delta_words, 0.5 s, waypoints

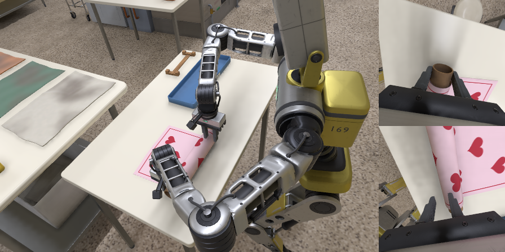R -17 770 689, 0 100 1, -86 0 51, 30. L -167 815 492, -7 100 5, -86 -9 50, 47. Base. Camera 1668, -9 71 70, 99 13 0

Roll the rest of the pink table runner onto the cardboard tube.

R right 7 down 19 tipaway 0 L right 0 tipaway 0 close 7 B500500500
